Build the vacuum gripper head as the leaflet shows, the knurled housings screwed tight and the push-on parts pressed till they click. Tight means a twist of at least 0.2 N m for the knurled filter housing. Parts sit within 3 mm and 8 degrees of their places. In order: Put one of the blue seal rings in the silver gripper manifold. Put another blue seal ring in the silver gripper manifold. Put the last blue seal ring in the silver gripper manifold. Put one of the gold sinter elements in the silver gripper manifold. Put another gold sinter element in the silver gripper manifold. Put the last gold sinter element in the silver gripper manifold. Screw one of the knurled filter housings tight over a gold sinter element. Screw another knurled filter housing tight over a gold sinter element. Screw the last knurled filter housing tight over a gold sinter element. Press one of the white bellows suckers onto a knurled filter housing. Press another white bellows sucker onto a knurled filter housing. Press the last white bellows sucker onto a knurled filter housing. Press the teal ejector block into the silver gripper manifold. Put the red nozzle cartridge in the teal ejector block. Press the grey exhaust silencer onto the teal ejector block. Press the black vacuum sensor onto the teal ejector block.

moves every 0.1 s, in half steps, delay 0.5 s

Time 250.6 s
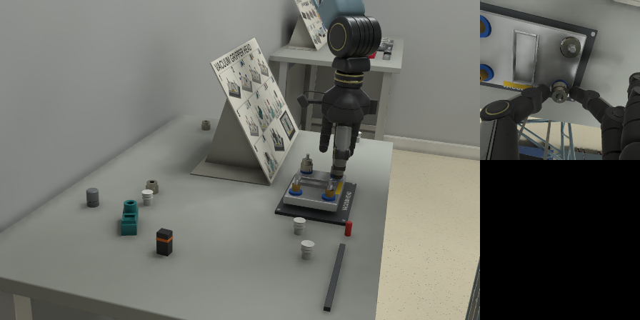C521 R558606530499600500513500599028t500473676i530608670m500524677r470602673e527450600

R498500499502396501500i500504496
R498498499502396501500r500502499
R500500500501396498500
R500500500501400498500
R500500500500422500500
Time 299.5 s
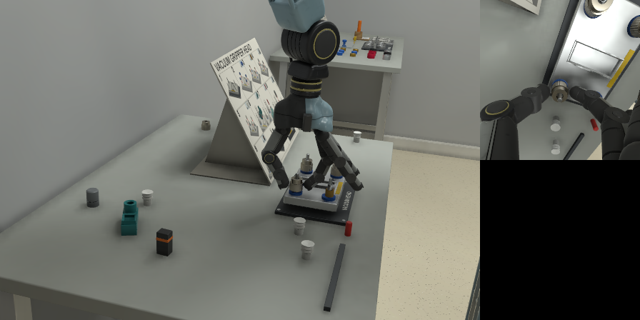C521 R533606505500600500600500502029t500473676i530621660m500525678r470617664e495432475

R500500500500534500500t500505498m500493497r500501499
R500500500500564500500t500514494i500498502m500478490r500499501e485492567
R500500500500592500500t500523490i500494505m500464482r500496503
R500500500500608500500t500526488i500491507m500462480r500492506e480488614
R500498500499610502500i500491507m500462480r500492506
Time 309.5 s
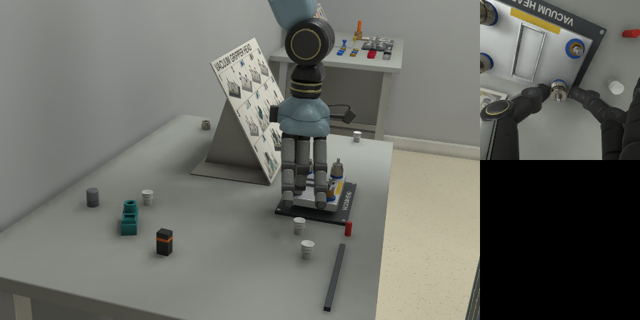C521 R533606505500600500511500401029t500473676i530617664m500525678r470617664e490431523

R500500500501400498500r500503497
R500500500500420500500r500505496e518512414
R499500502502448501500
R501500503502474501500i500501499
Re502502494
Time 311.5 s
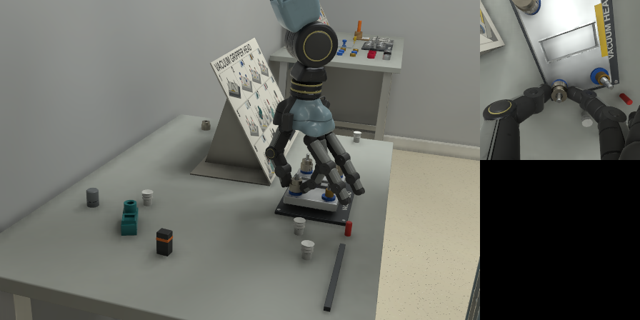C521 R533606505499600501573501432020t500477676i530619662m500520677r470620661e490430494

R501498498497610501500i500492505r500494504e521524631
R501498498497608501500i500492505r500493504e528530631
R501498498499608502500i500494503r500496502e537538640
R501498498499610502500
R500500500497610501500r500498501e558556637
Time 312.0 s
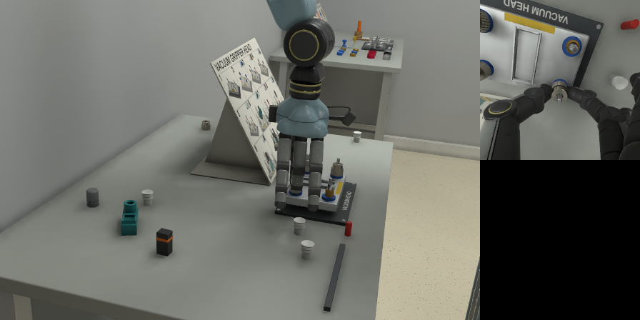C521 R532606505500600501481501402019t500477676i530607670m500519677r470607670e490431524

R501498498497610501500i500497501r500497501e568562633
R499498497499610502500
R499500497499608502500e583576617
R499498497499602502500r500497501
R499498497499566502500e561554567
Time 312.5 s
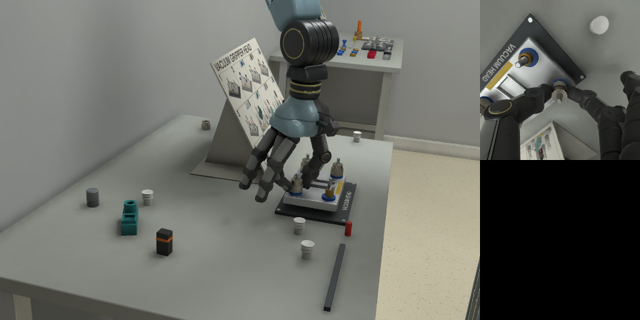C521 R532606505500600501407500463019t500477676i530597675m500519677r470601674e498440557

hold
hold
hold
R498500499499490502500t500520492m500471487
R498500499500482500500t500507498m500490497
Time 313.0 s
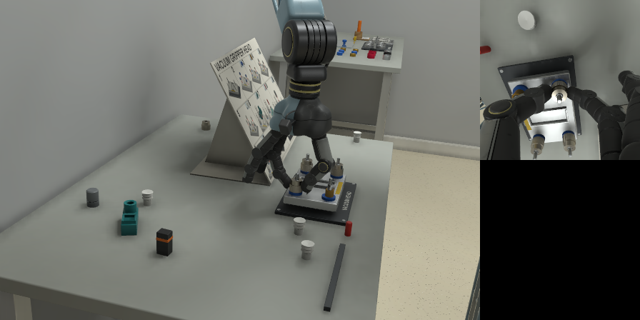C521 R533606506500600501416500555019t500477675i530595676m500520677r470596676e517458588

R499498497500476500500t500499500m500500501
R498498499500466500500m500501500
R498500499500438500500e451456444
R499500497500410500500t500500499m500500499
R499500497500396500500t500498499m500501499e426432391
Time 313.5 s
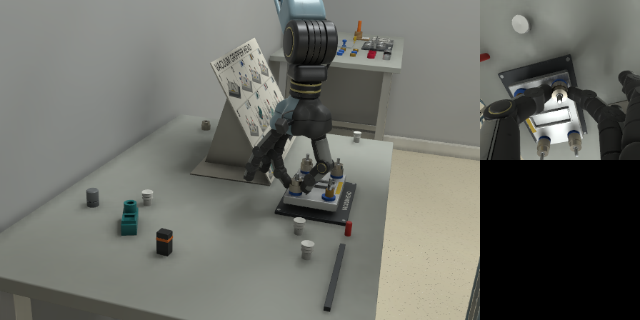C521 R533606506500600500416500555020t500477675i530595676m500520678r470595676e520461591

R500498500501394498500m500501499e431434380
R501498503501396498500t500498500
R500498500501396498500t500499500e447446374
R499500497501396498500i500505497m500501500r500505497
R501500498501396498500t500500501i500516491m500502501r500516491e464462373
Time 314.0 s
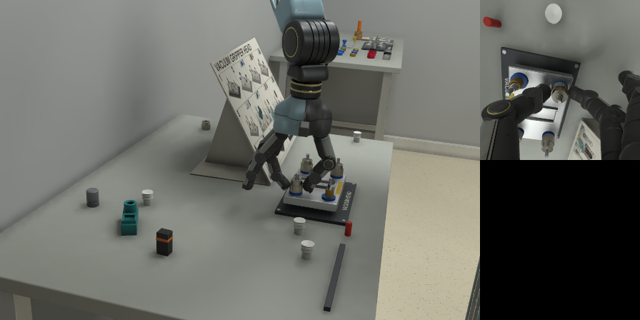C521 R533606505499600500400499505025t500474676i530595676m500522678r470595676e509451578

R502500501501396498500i500519489r500516491
R502498501501396498500r500512493e480474381
R500498500502396501500i500510494r500510494
R500500500502396501500i500508494r500509494
R500500500503396499500i500506495r500508494e495488384
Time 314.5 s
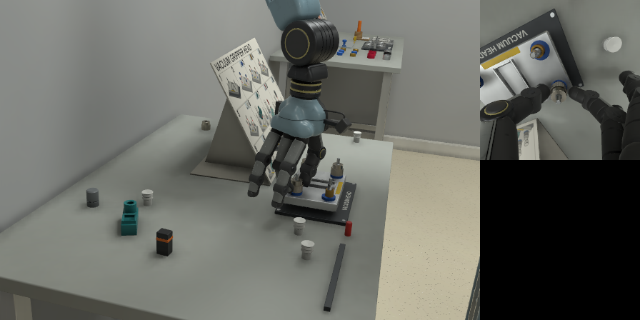C521 R532606505500600500439500421028t500472675i530597675m500524677r470598675e494437547

R500500500503396499500i500504497r500505496
R500500500501396498500
R502500501500396500500i500505496r500502498
R500500500502398501500i500505496e515508390
R502500501502402501500i500504496r500502498
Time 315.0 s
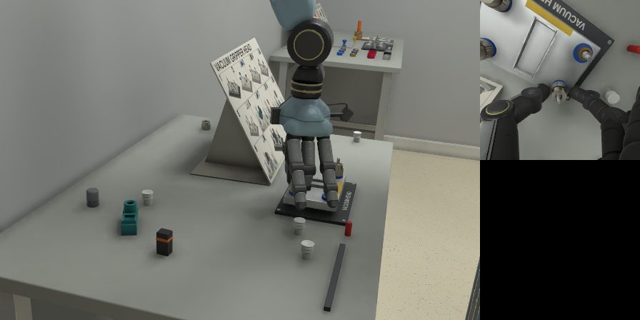C521 R533606505500600500529500404029t500472676i530619662m500525678r470618663e490431517

R500498500502422501500r500505496
R502498501501446498500i500504497
R502500501501474498500r500503497
R499500502500492500500
Ri500501499
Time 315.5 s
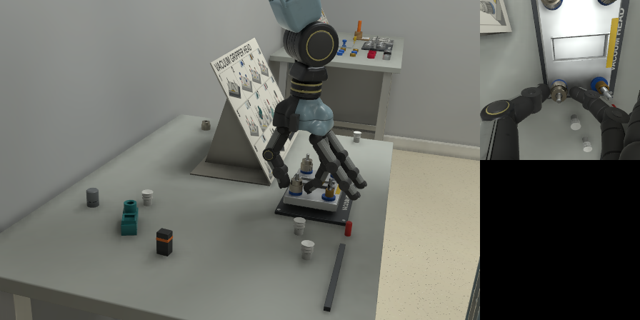C521 R533606505500600500595500468029t500472676i530622660m500525678r470620661e491430490

R502500501
Rt500502500m500498500
R502500501500504500500t500506500m500495500
R500500500500510500500m500495500
R500500500500520500500t500501500m500495500
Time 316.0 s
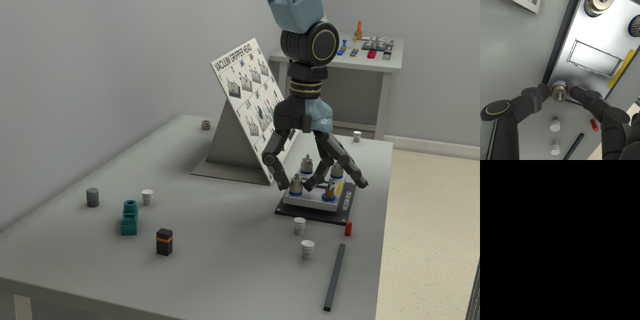C521 R533606505500600500600500502029t500473676i530625657m500525678r470624657e494432476

R500500500500534500500t500505498m500493498
R502500501500564500500t500515494i500495505m500478491r500494505e486494565
R500500500500592500500t500525489i500493506m500466482r500493506e481490598
R500500500500608500500t500528488i500493506m500462480r500492506
R500498500499612502500i500492506r500492506e487496614
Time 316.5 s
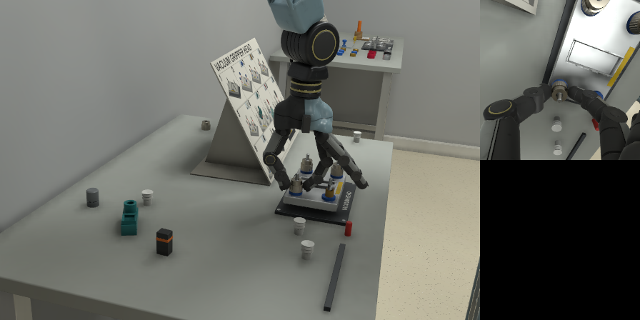C521 R533606505500600500600500497023t500475677i530624657m500522679r470625657e494432477

R500498500499610502500i500492506r500492506e491498619
R500498500500610500500i500492506r500492505
R500498500498610499500i500492505r500492505e503508619
R501498498497610501500i500493505r500492505
R500498500499610502500i500495503r500492505e516522632
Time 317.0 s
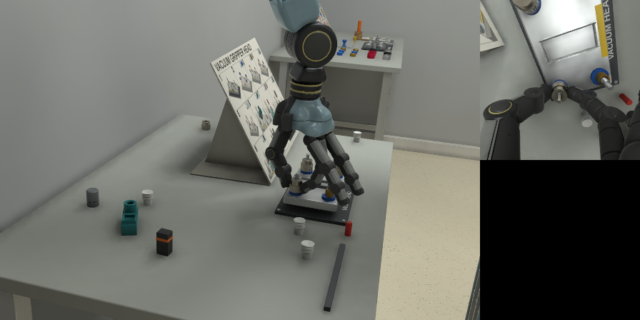C521 R533606505500600501573501432019t500477676i530618663m500519677r470617663e490430495

R501498498499610502500i500496502r500492505
R501498498499610502500i500499500r500493504
R501498498497608501500i500498501e540540636
R501498498497610501500i500496502
R502498497497606501500e556554630
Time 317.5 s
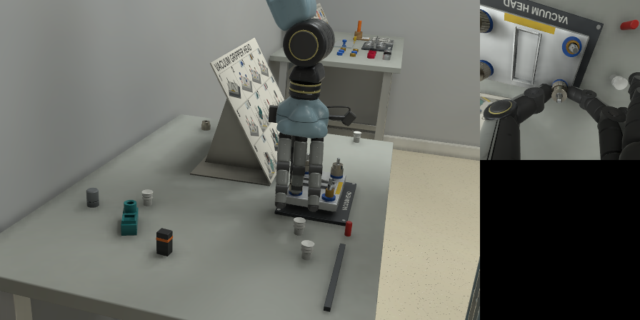C521 R532606505500600501481501402019t500477676i530607671m500519677r470605671e490432524

R504500493497582501500
R502500497499554502500i500497501r500499500
R500500493499538502500e527528546
R501500491500536500500i500497501r500499500
R499500490498536499500i500497501r500499500
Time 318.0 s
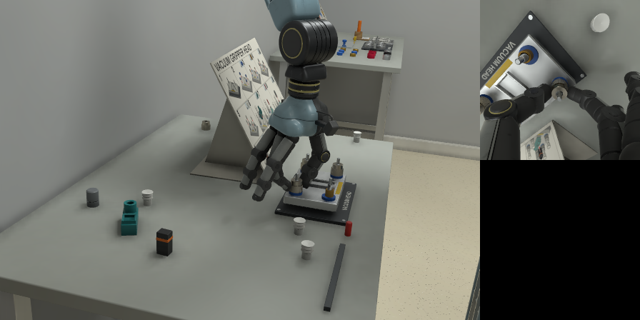C521 R532606506500600501407500462019t500477676i530601674m500519677r470597676e498440558

R500500500500486500500
hold
hold
hold
hold
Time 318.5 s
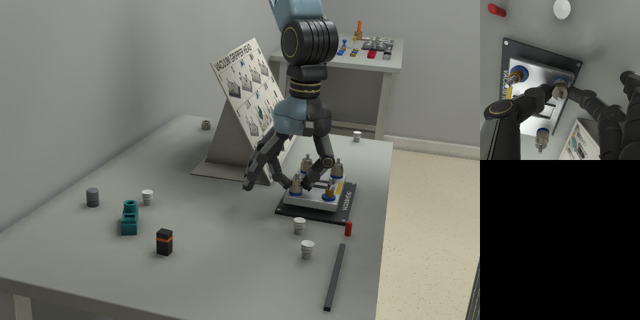C521 R533606506500600501400500508019t500477676i530597676m500520678r470595676e507449575

hold
Re486488474
Re473474454
Re468468440
R499500502e472474441
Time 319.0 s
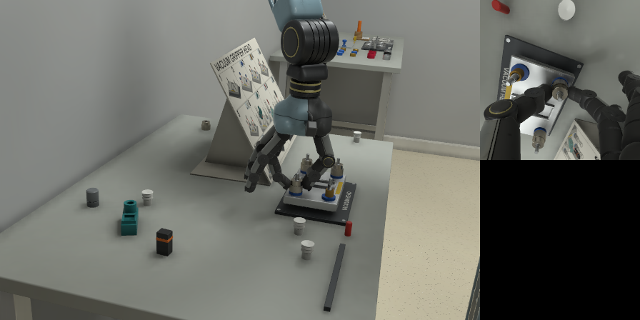C521 R533606506500600501400500499019t500477676i530595676m500520678r470595676e506447573

Re473476444
Re475478443
Re478480442
Re479480441
Re481480442
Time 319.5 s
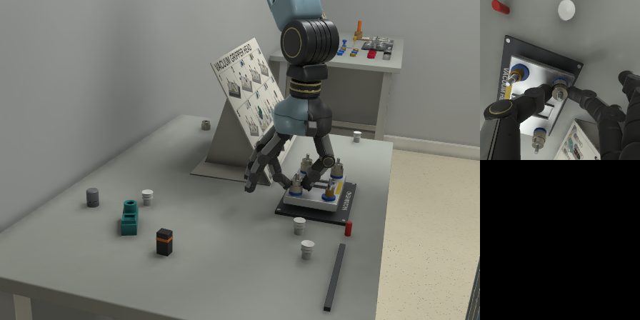C521 R533606506500600501400500499019t500477676i530595676m500520678r470595676e502443566

Re483482446
Re484482444
Rt500525489m500464481e486486448
Rt500512496m500482493e489488452
R499498502t500499500m500499500e492490461
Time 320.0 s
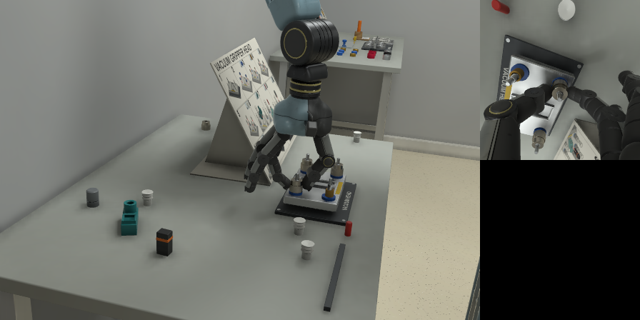C521 R533606506500600501400500499019t500477676i530595676m500520678r470595676e496438552

Rm500501500e495492478
hold
Rt500500499
R500498500t500499500m500501500
R500490500t500495500i500504498m500505500r500504498
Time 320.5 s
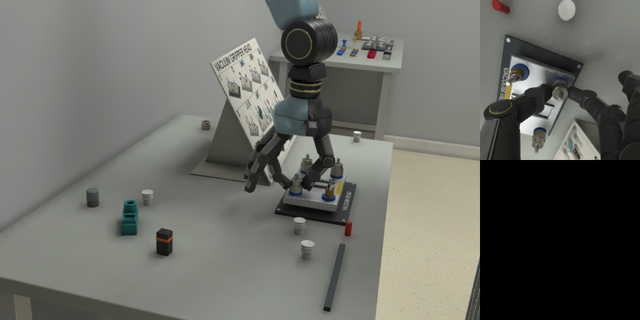C521 R533606506500600501400500499020t500477676i530595676m500520678r470595676e492434539

R500480500t500491500i500515492m500510500r500515492
R500466500i500520489r500520489
R499450502t500495500i500519488r500519488
R481444504500498500500t500499500i500515489m500502500r500515489
R450446510500494500500i500510492r500510492
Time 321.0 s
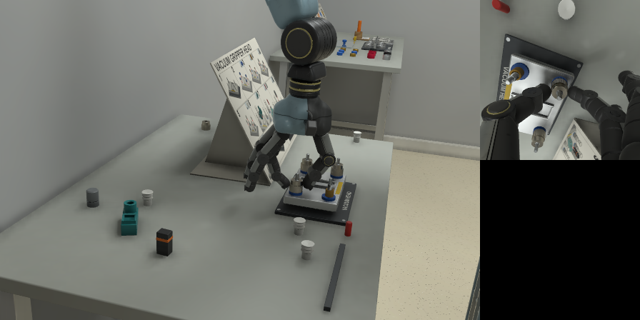C521 R533606506500600501400500498025t500474676i530595676m500522678r470595676e492433537

R421456515500492500500
R404466518500490500500i500503497r500503497
R399474519500490500500
R395476524500488500500
R395480529500488500500i500501499r500501499
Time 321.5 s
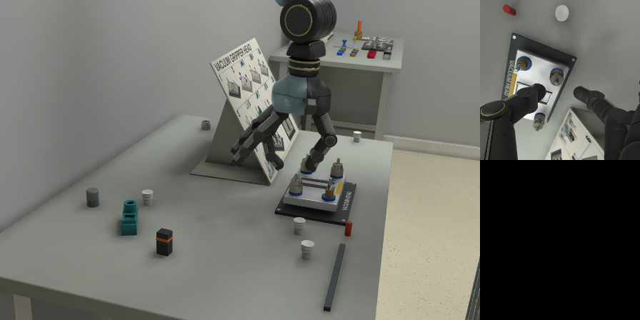C521 R530595507500600501400500497042t500466676i530620661m500531678r470620661e493422536

R395484532500488500500
R396488534500488500500
R397490540500488500500
R402492548500488500500
R408494559500486500500
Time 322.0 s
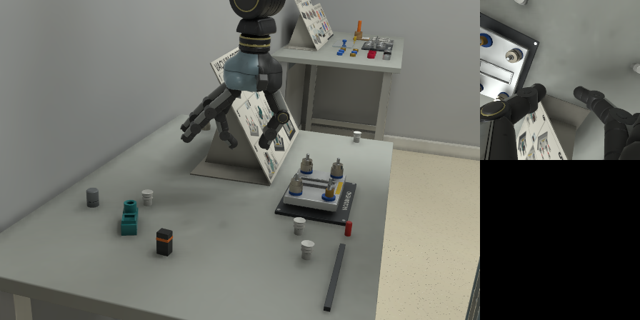C521 R505587512499600501401499488042t500466676i530624657m500532678r470624657e495404525

R421498573502486501500
R434504586502488501500
R453508596499488502500
R468508606499488502500e504520577
R482508610499488502500
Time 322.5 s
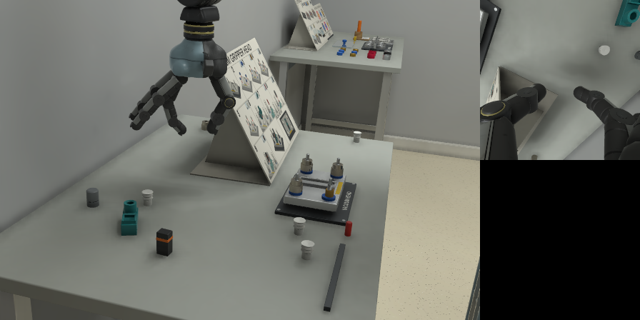C521 R478584523500600500403500477042t500466676i530624657m500532678r470624657e496400518

R491510609500488500500
R499512607500490500500
R505510609501490503500
R511510610501490503500
R514512610500490500500
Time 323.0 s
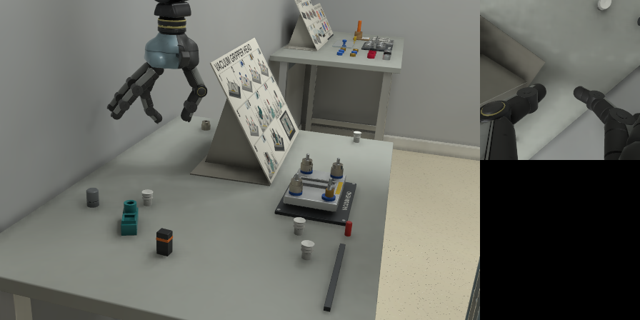C521 R464585547500600500406500465042t500466676i530624657m500532678r470624657e495405530

R516514606500490500500
R517514605500490500500
R524516605502490501500
R527516604502488501500e534524572
R529518605499488502500e536528572
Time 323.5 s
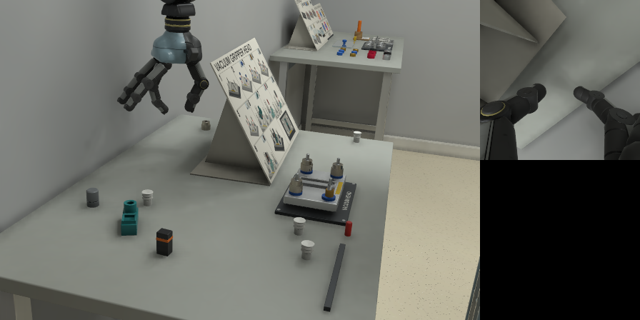C521 R465588575500600500410500456042t500466676i530624657m500532678r470624657e500410552

R529520605500488500500e538534570
R531524602500490500500e542536571
R527524597500490500500e539540564
R528530585500490500500e537542556
R523534570502492501500e531546547
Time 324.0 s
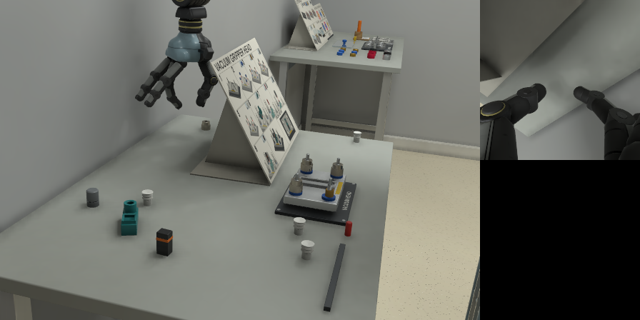C521 R471592603500600500415500447042t500466676i530624657m500532678r470624657e508417572

R516538549502494501500e521546530
R507538526e509544515
R502528508e504526505
R502512501e502508501
Re500500500
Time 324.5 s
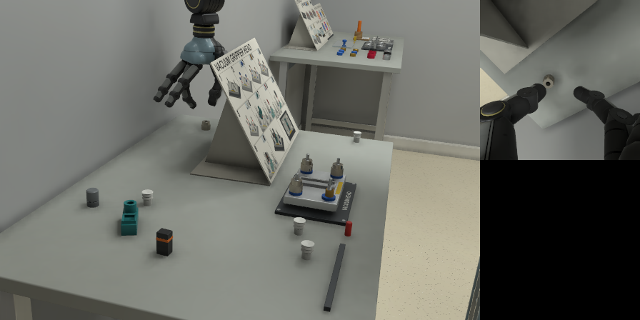C521 R478599627500600499421500439042t500466676i530624657m500532678r470624657e518427589

hold
hold
R498506499
R499516497
R501526498
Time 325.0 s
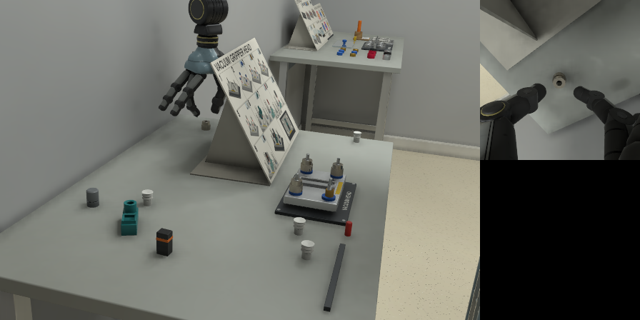C521 R480606633500600500422500438042t500466676i530624657m500532678r470624657e521435594

R501532498
R500532500
R500530500
R501524498
R500516500
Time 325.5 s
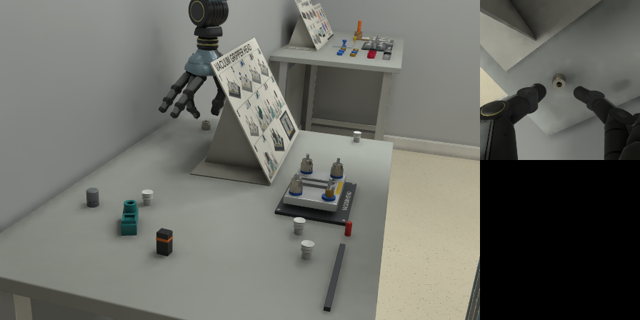C521 R480608632500600500422500438042t500466676i530624657m500532678r470624657e521437594

R500508500
hold
R500500500
hold
Rt500501500m500499500
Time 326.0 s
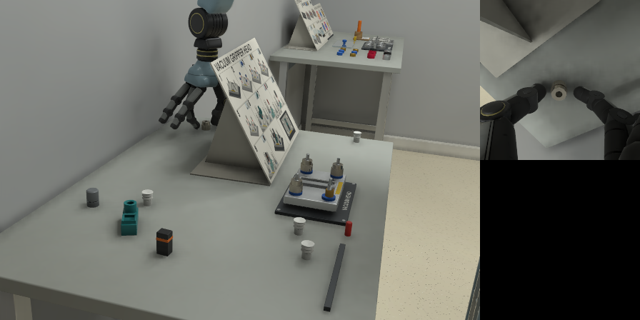C521 R480615632500600500422500438042t500466676i530624657m500532678r470624657e521444594

R500500500t500504500m500496500
R502502501t500508500m500493500
Rt500510500m500490500
R500502500t500504499m500495499
Rt500512496i500496504m500483494r500496504
Rt500521492i500494505m500470487r500494505
Rt500527489i500493506m500463482r500493506
Ri500492506r500492506
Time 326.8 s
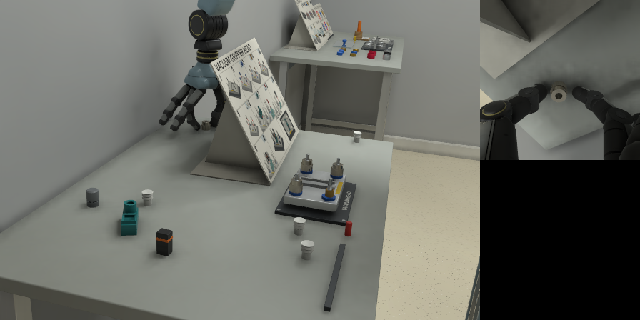C521 R480616632500600500422500438035t500469676i530624657m500528678r470624657e521446594

R500498500i500492506r500492506
R500496500t500524490i500492506m500464482r500492506
R500488500i500492505r500492505
R500478500i500492505r500492505
R497464493500498500500i500492505r500492505
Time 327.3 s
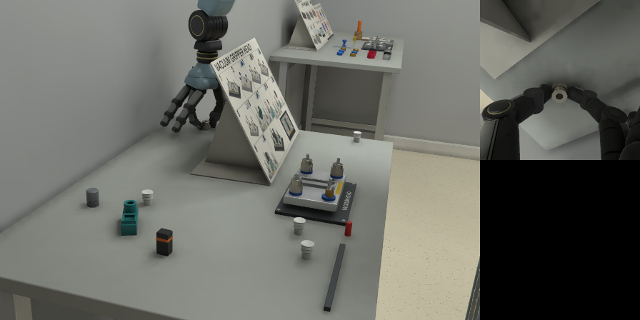C521 R480616632500600500422500438020t500477675i530619662m500520677r470619661e521446594

R493452481500494500500i500492505r500492505
R485442461500488500500i500493504r500493504e481438478
R477440444500480500500e474432464
R471438428500476500500e473432461
R469438420499472497500e474434456
